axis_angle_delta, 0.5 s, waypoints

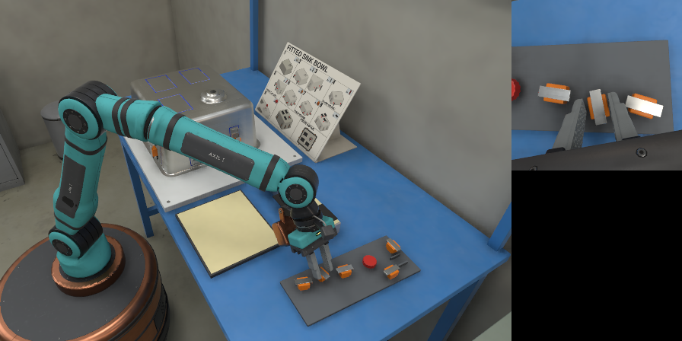R 393 -808 21, -5 -46 -89, -99 11 0, 29. Base. Camera -126 -1105 794, 55 56 -63, 71 -70 0

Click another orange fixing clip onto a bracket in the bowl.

position: 0.0 0.1 -0.8; rotation: -0.72 -0.69 0.02 0.3
base: 0.0 0.0 0.0
